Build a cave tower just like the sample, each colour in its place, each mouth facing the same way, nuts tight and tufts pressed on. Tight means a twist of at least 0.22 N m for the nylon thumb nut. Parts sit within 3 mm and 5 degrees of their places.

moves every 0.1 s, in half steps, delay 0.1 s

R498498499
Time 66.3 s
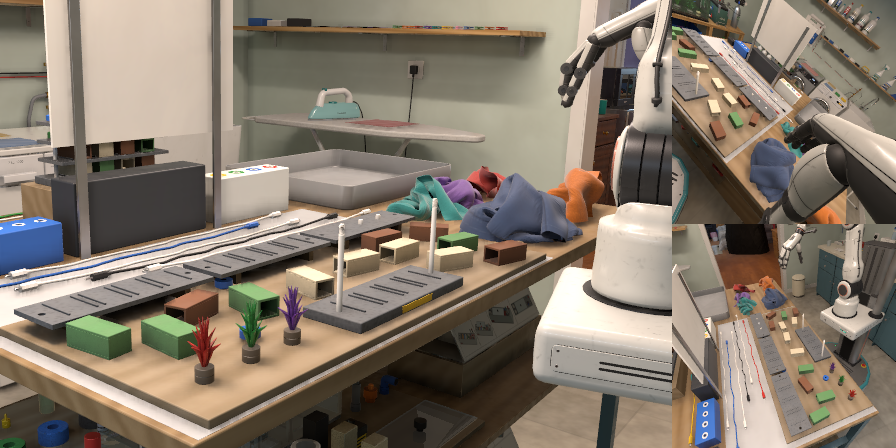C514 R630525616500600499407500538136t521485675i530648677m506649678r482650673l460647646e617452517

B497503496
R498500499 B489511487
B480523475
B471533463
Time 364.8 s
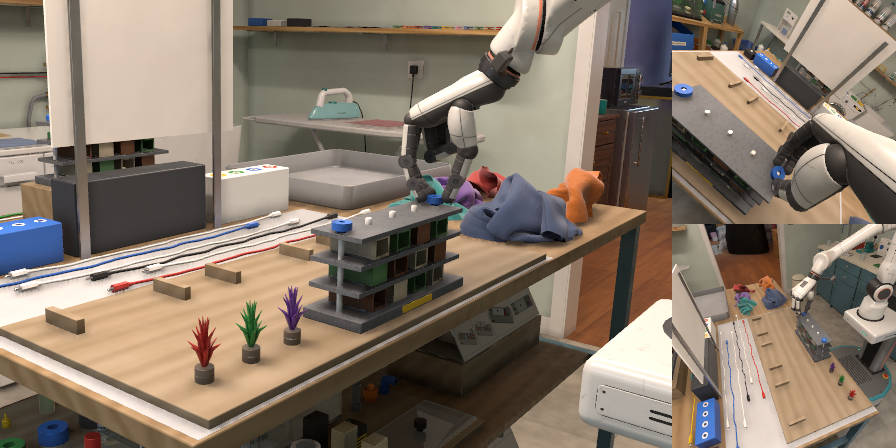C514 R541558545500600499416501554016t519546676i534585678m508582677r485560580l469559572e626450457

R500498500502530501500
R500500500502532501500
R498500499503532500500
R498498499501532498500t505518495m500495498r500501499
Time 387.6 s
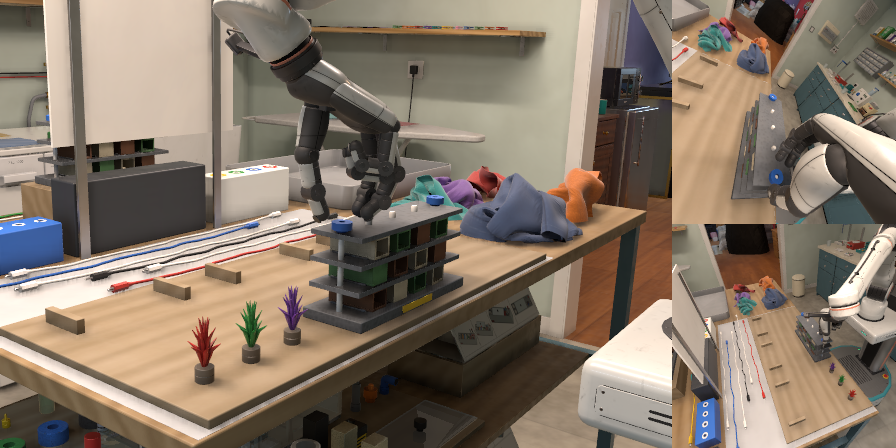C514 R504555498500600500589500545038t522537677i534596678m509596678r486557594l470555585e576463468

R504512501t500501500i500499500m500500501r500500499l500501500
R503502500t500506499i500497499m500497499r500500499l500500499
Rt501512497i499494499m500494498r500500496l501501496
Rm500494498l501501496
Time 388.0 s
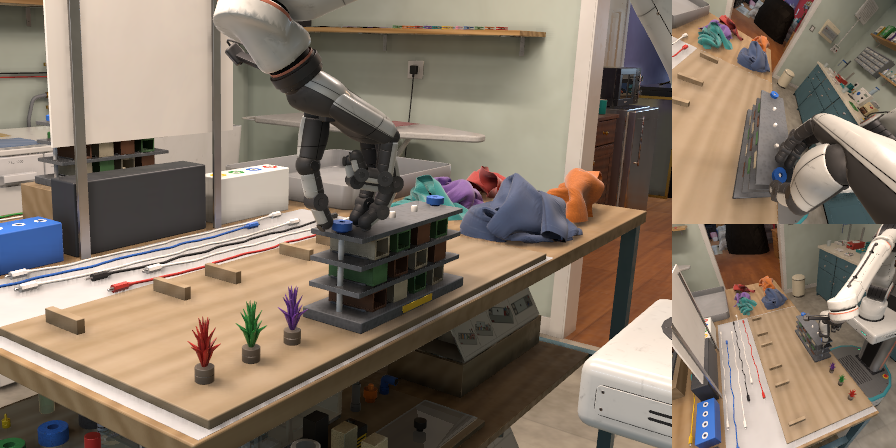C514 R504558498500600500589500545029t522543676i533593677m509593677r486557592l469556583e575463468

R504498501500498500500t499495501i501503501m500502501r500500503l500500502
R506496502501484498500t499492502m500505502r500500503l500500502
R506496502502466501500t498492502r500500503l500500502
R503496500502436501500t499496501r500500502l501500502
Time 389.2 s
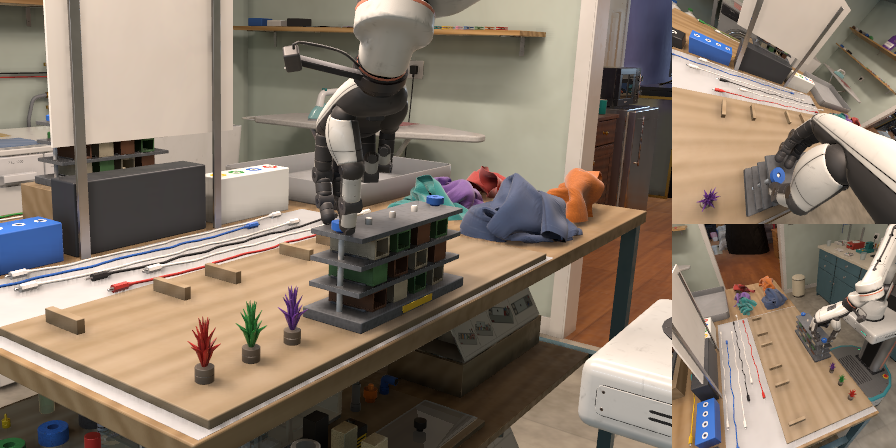C514 R504558498502600500458501591034t521539677i534594678m509594678r486557594l469555584e617450463

R504496501499442504500
R502496501498452503500
R502496501500454503500
R503496502500458503500
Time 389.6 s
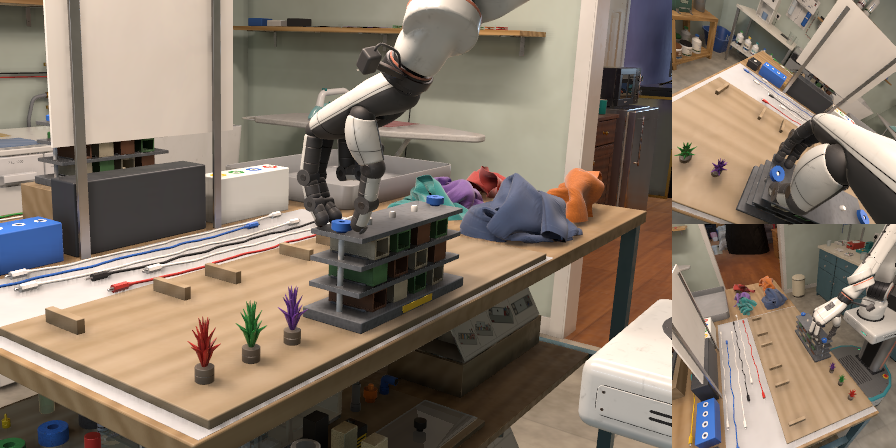C514 R504558497501600500422501563034t521539677i534594678m509594678r486557594l469555584e625450462

R503498502499464502500
R500498503499468502500
R500498503499468502500
R502498504499470502500
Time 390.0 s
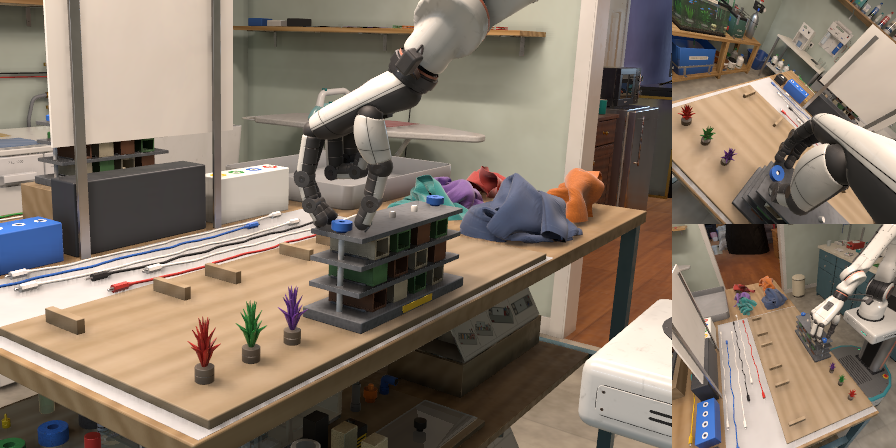C514 R505558497501600501408501538034t521539677i534594678m509594678r486557594l469555584e626450461

R500496503499470502500
R502498501499468502500
R502498501497466500500
R502498501497464500500
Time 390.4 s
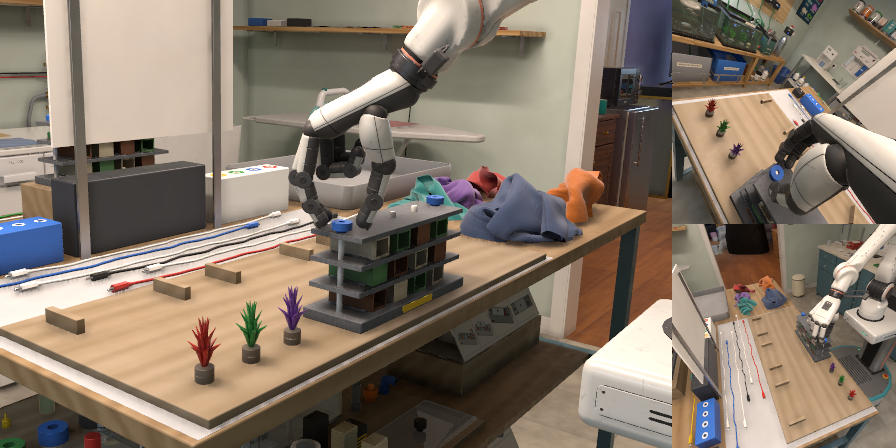C514 R505558498500600501401500515034t521539677i534594678m509594678r486557594l469555584e624450461

R499500502497464500500
R499500502499462502500
R502500501499462502500
R502498501497456500500
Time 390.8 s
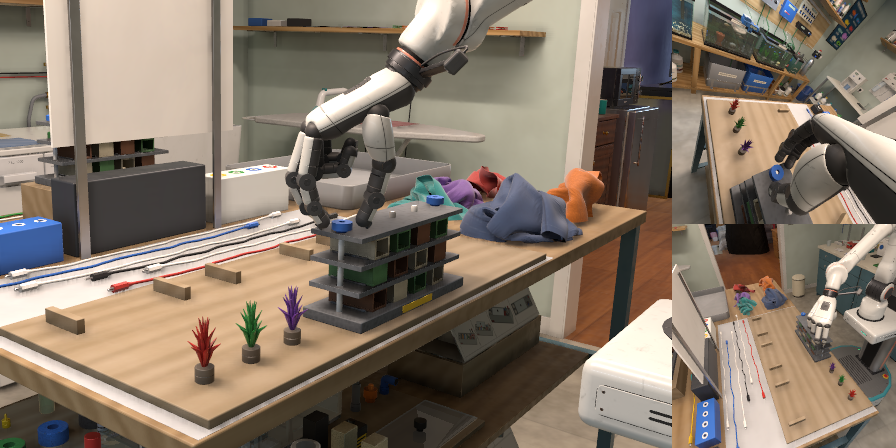C514 R504558498500600501401500486034t521539677i534594678m509594678r486557594l469555584e619450464

R502498501498444499500
R502500501498436499500
R502502501498424499500
R502502501498412496500
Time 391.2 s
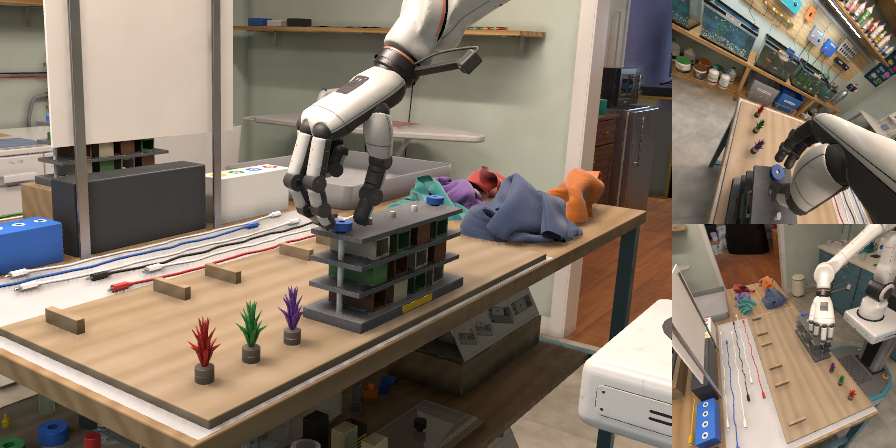C514 R504557498499600501417500444034t521539677i534594678m509594678r486557594l469555584e607452471

R502500501498402496500
R502502501498400496500
R503502500498408496500
R501502498499428494500
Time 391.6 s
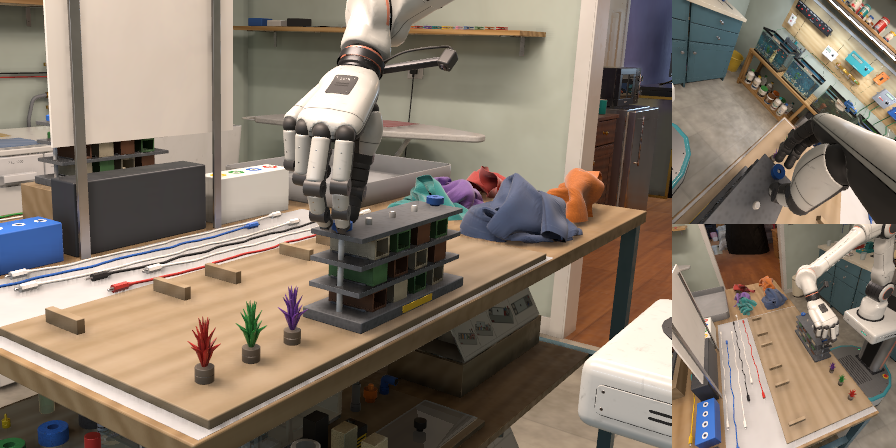C514 R504557498498600501476500403034t521539677i534594678m509594678r486557594l469555584e589458482

R503500500499454494500
hold
hold
hold
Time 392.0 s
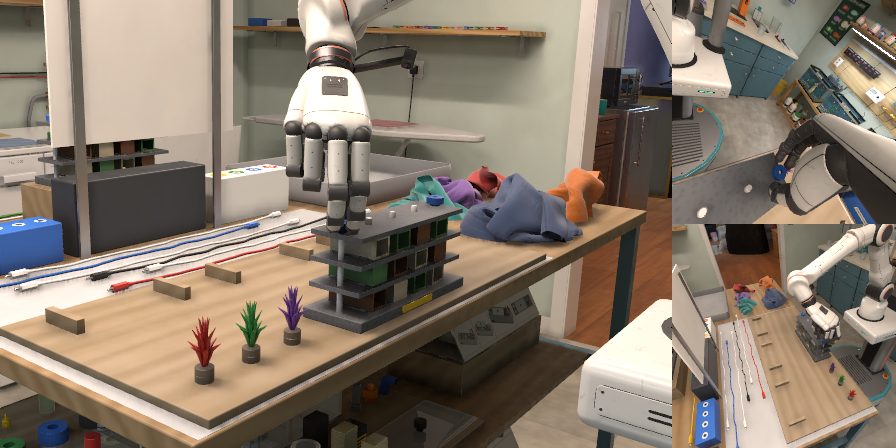C514 R504557497499600500505500400034t521539677i534594678m509594678r486557594l469555584e584461483

hold
R503504500496500499500
R504506498491500498500
R503504500493500500500
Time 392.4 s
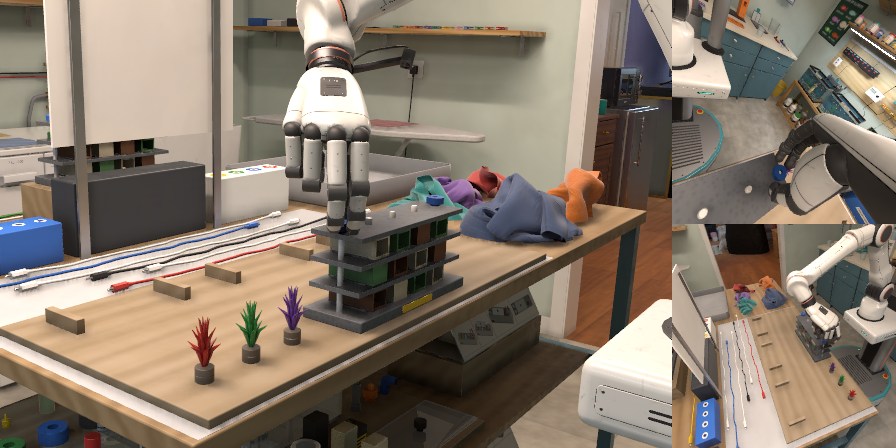C514 R504558497500600498504498400034t521539677i534594678m509594678r486557594l469555584e583462484

hold
Rt500507500i500495500m500495500
Rt500512500i500490500m500489500
Rt500514499i500488500m500488500
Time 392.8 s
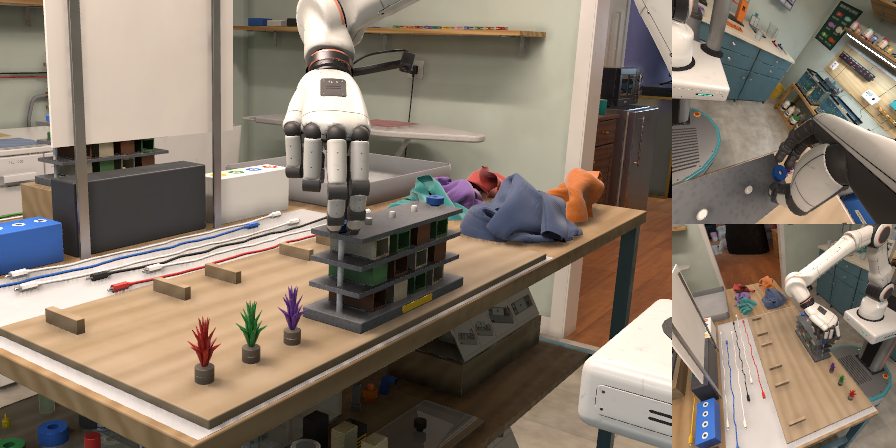C514 R504558497500600496504496400031t521539677i534591678m509591678r486557594l469555584e583462485

Rt500504499i499501500m500500499l501500500
R503506500t501503498i499502499m500501498r500500498l501500498
Rt501507497i499500499m500499498r500500496l501501496
Rt501508498i499497499m500497499r500500496
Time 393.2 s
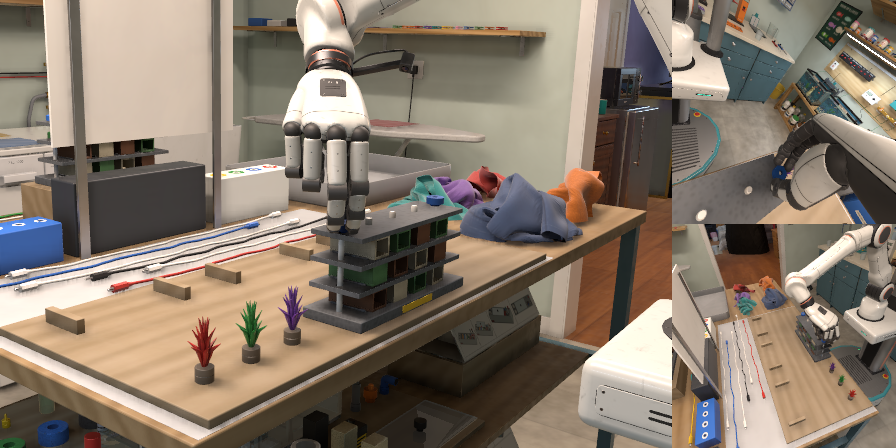C514 R504558497500600496504496400021t521546676i534588678m509588677r486557593l470555583e582462485

Rt501509498i499495499m500495499r500500496l501501496
Rr500500496l501501497
Rr500500496l501501497
Rt501509498i500495499r500501496l500501497
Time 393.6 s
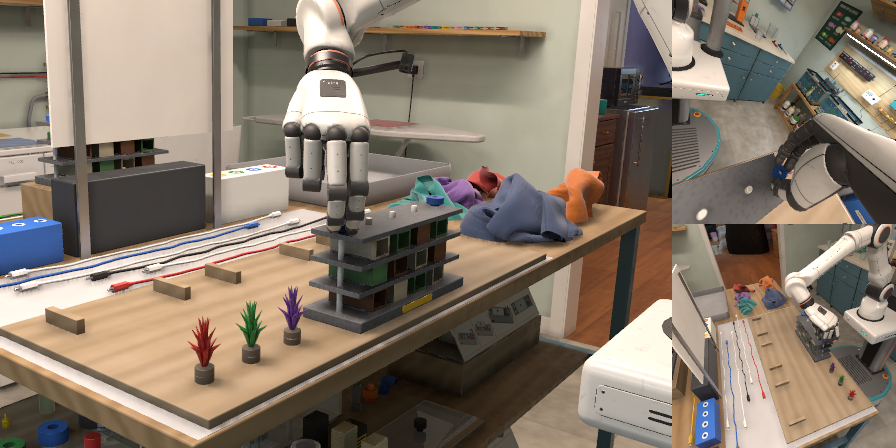C514 R504558497500600496504496400019t521547676i533587678m509587677r486557587l470557578e582462485

Rt501517495i499492497m499492497r500501496l500501497
Rt502527491i498487496m499487495r500501497l500501497
Rt503528490r499501497l500501498
Rt503528490i498487496m499487495r499501497l500501498
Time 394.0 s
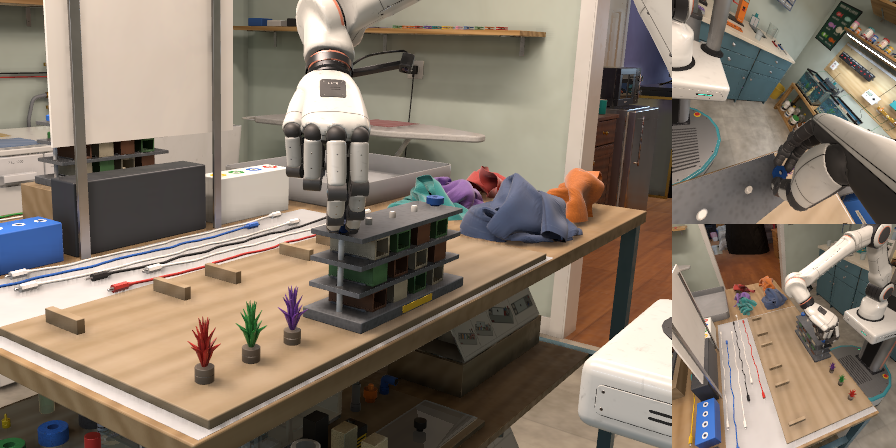C514 R504558497500600496504496400016t521548676i534585677m509586677r486558583l470558574e582462485

R504504498498510499500t503528490r499502498
R504504498498526499500i497487495r500502498l500500499
R504504498499536502500r500502499
R502504497499538502500
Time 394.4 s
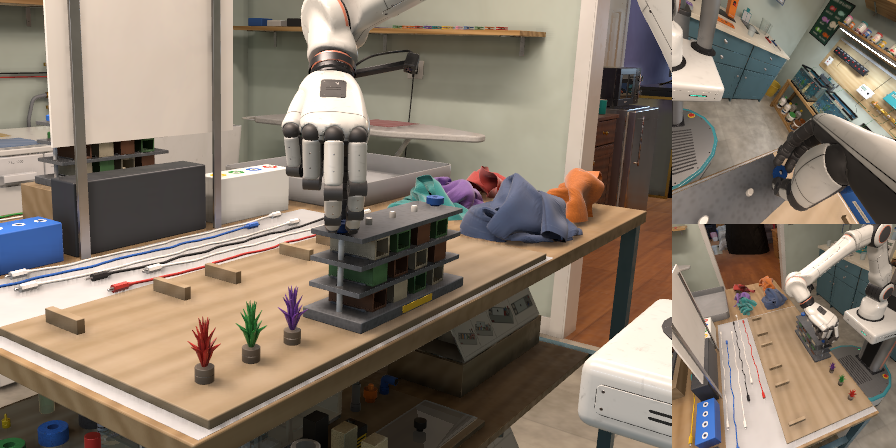C514 R505558497500600496492496400016t518548676i534585677m508586677r486560580l469559572e586460484

R501502498499538502500
R501502498499538502500t508528490m500486494
R501502498499540502500
R501502498499540502500
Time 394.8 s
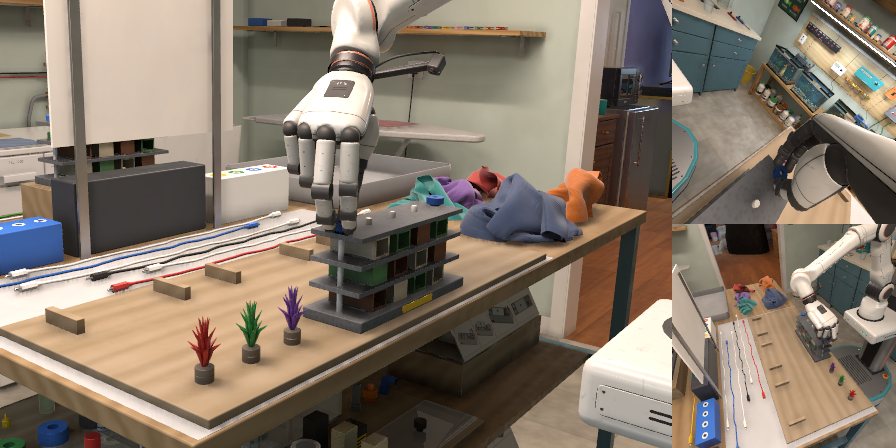C514 R505558497499600496464496407016t517548676i533584677m508586678r486561580l469559572e593457481

R501502498500538503500
R501502498500538503500
R498502499499540502500t509529490
R498502499499540502500
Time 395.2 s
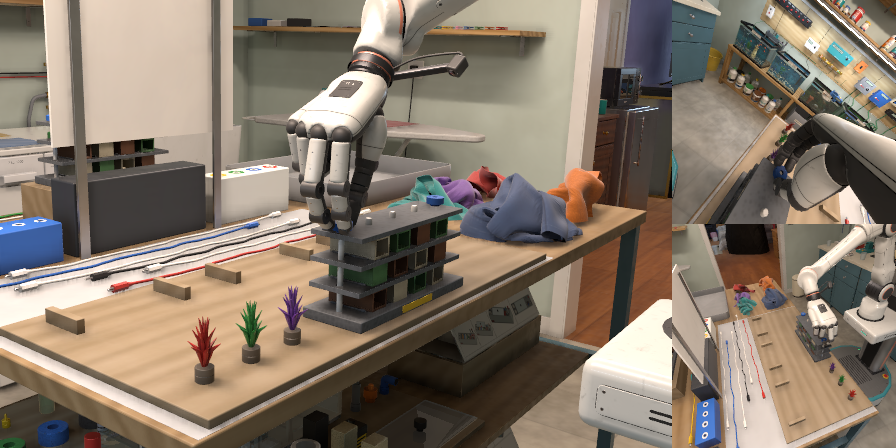C514 R505558497498600496440496420016t517548676i533584677m508586678r486561580l469559572e601454476

R498502499500540503500
R498502499500538503500
R498502499500538503500
R498502499500540503500
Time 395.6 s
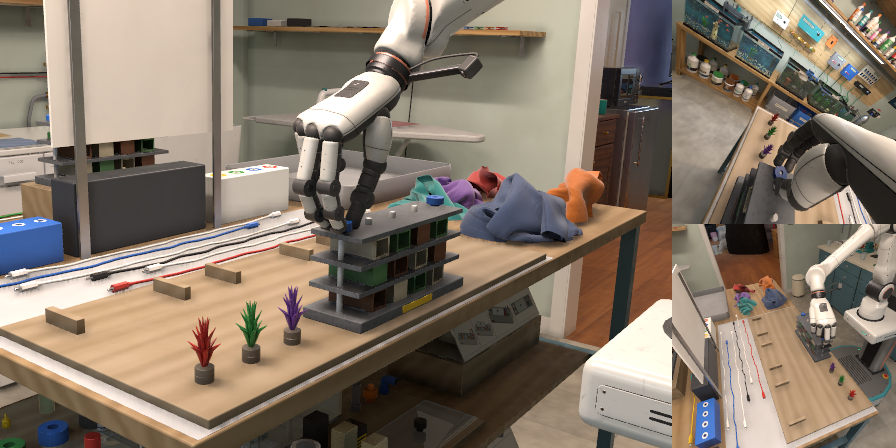C514 R505558497497600497420496441016t518548676i534585677m508586677r486561580l469559572e609451471

R498500499500540503500
R498500499500538503500t510529490i498487496
R497500500500540503500
R497500500500540503500
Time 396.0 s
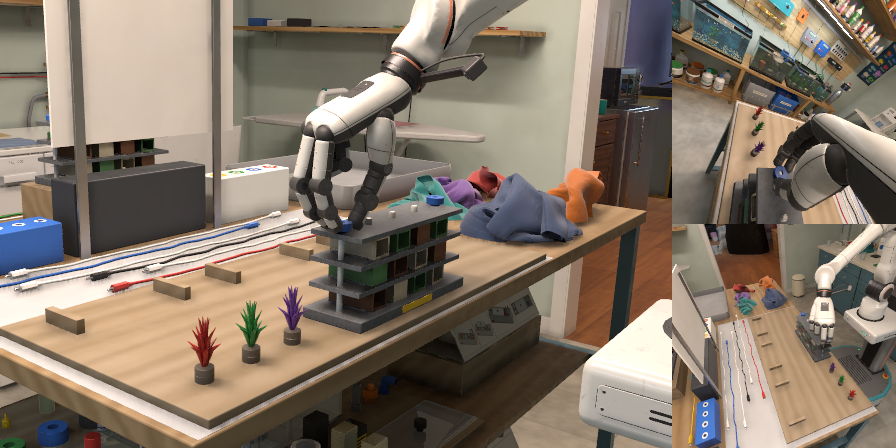C514 R505559496496600499406496466016t518548676i534584677m508586677r486561580l469559572e616450465

R497500500500540503500
R498500499500538503500
R497500500500538503500
R497500500502540501500t511530489
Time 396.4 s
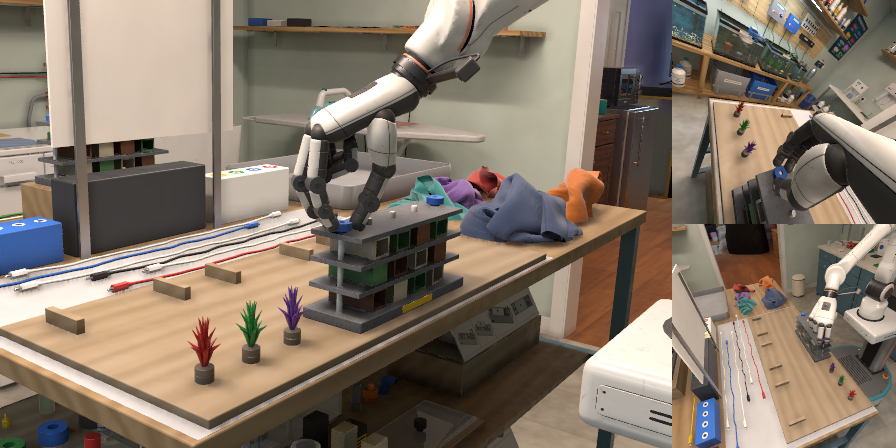C514 R505559496496600499400496494016t518548676i535584677m508586677r486561580l469559572e623450462

R497500500502536501500
R497500500500532503500
R499500502500530503500
R497500500502528501500
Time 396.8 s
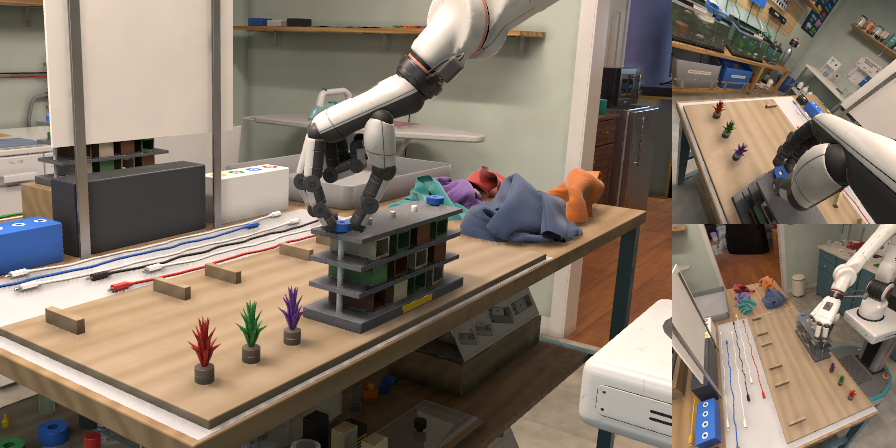C514 R505559496496600500402496519016t518548676i535584677m508586677r486561580l469559572e627450460

R497500500502528501500t512530489i496487495
R497500500502528501500
R497500500502528501500
R499500502500530500500
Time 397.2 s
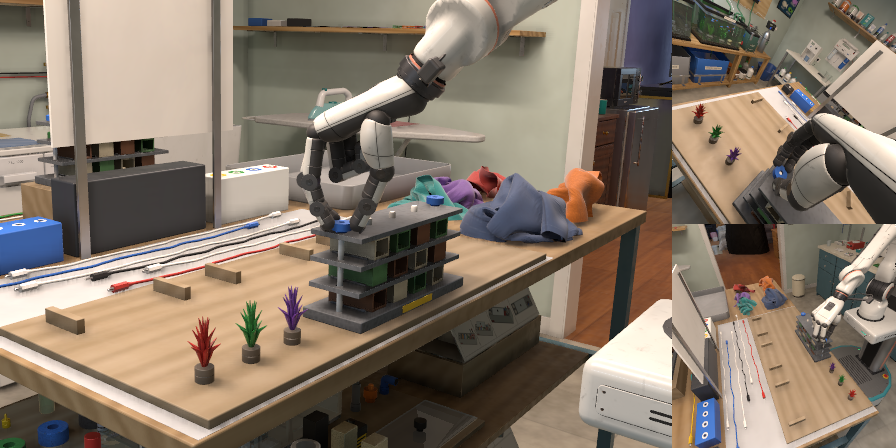C514 R505559496496600502408496538016t518548676i534584677m508586677r486561580l469559572e628450460

R499500502500532500500
R499500502502534501500
R499500502502538501500
R498500503502540501500t513530489
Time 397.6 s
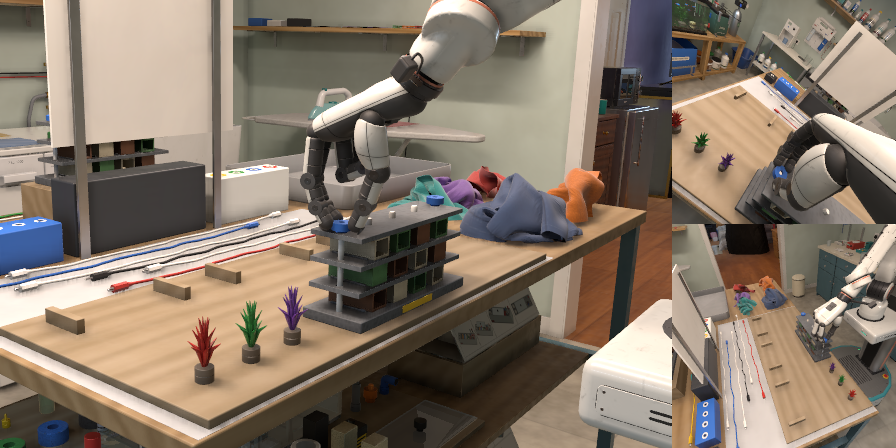C514 R505559496497600502419496559016t518548676i534584677m508586677r486561580l469559572e627450461

R498500503502536501500
R498500503502522501500
hold
hold
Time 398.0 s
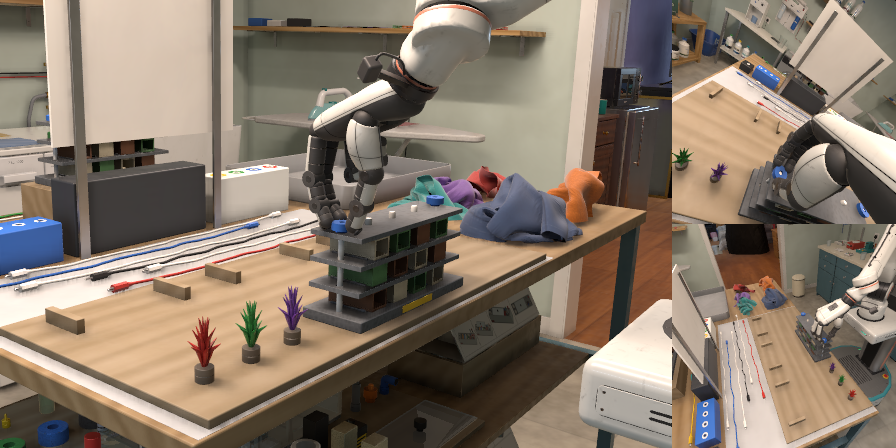C514 R504559496497600504432495574016t519547676i534584677m508585677r486561580l469559572e624450462

R498500503500502500500t510522493i498490496m500491496
Rt503506499i499497499m500497499
Rt500499500i500501500m500501500
R499500502t500499500i500502500m500502500
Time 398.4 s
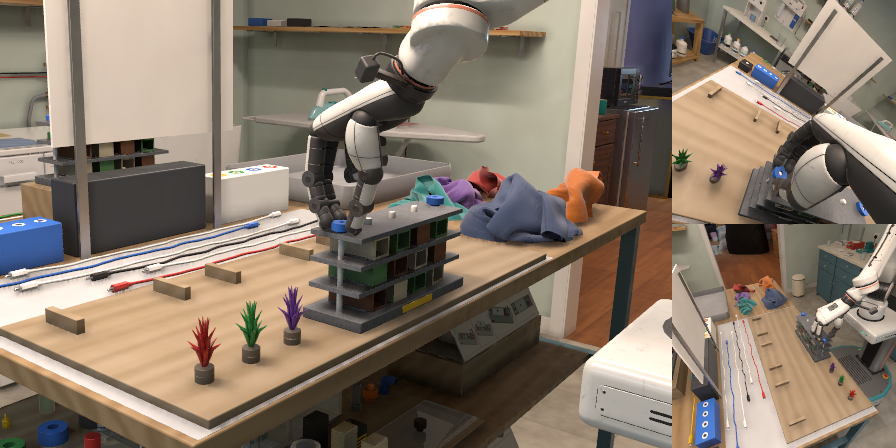C514 R504559496497600503433496574018t518546676i534584677m508585678r486561580l469559572e624450462

Rt501499500i500502500m500502500
Rt501499500i500503500m500503500
Rt502494500i500506500m500506500r500499502l500499502
Rt503493500i500506500l501498505
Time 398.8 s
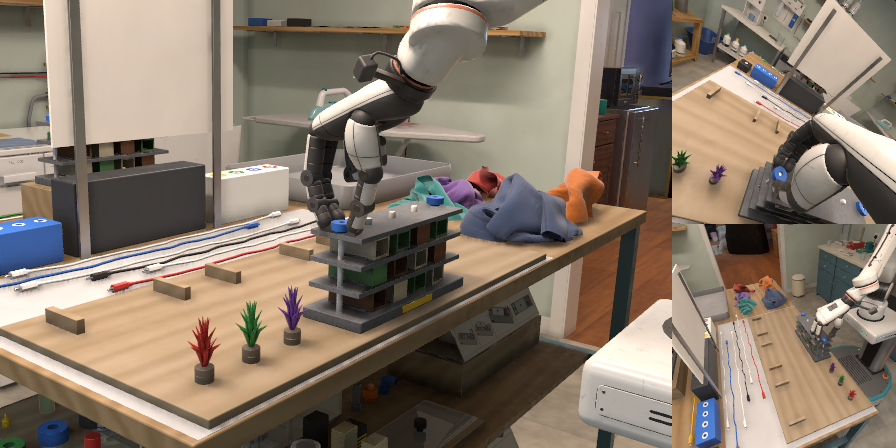C514 R504558496497600503433495574023t518544676i534588677m508589678r486561580l469559572e624450462

Rt504493500m500504500r500498508l500499504
Rt504495501i500502501r500498506l501498507
Rr500499504l500500505
Rm501500500r500500503
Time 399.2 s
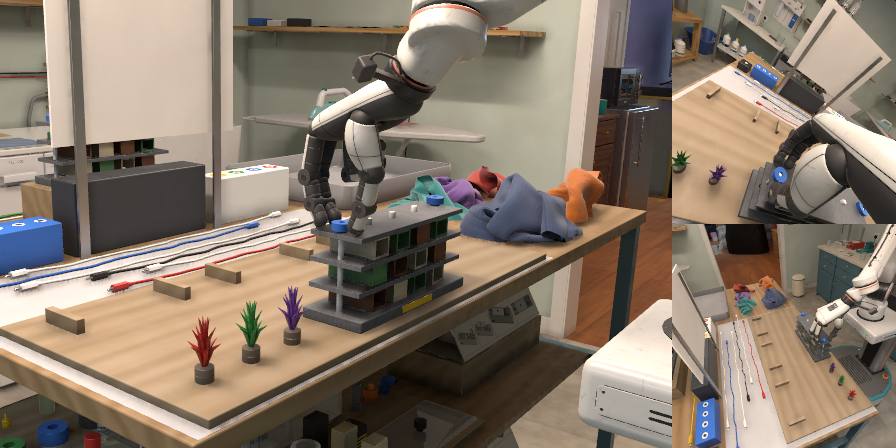C514 R504558496497600504433495574034t521538676i534594678m508594678r486558587l469556580e624450462

Rr500500503l501500502
Rr500500503l501500502
Rr500500503l501499502
R503500500499498502500r500500503
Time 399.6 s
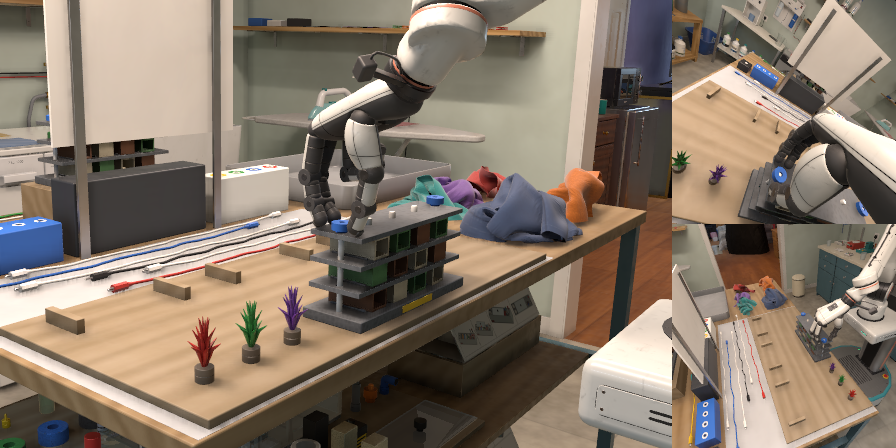C514 R504558496497600503433495574035t522538677i534594678m509594678r486558591l469557583e624450462

R503498502494488501500r500499502
R504494505489478502500l500499501
R502494504493472502500t500501500
R503494502499470502500t499502500
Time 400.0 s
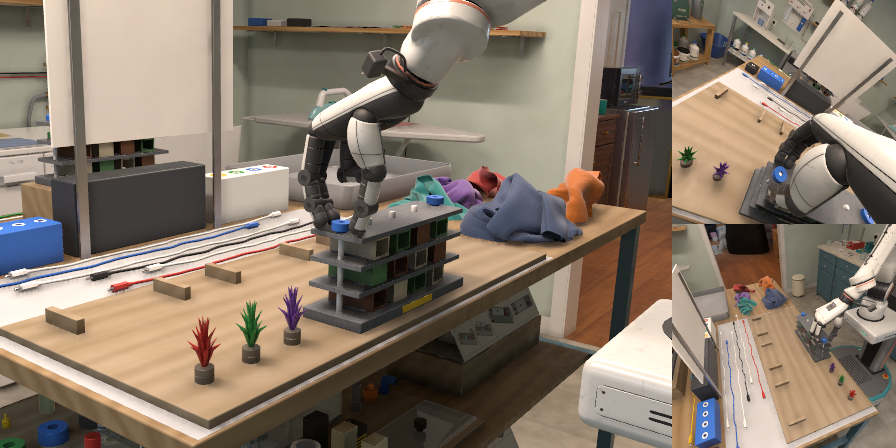C514 R504558496497600498425499566036t523536677i534594678m509594677r486557594l469555584e626450461

R502496501502470501500
R500498503500470503500t499501500
R502498501500472503500l501500500
R503498502500472503500
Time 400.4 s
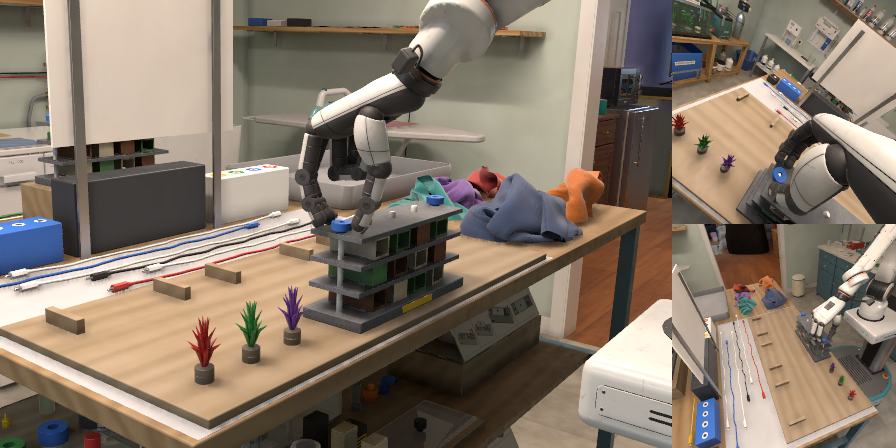C514 R504558496496600498412498547034t522538677i534594678m509594677r486557594l469555585e628450461

R503498502500472500500
R502498501500472500500
R500498500500470503500
R502500501500472503500
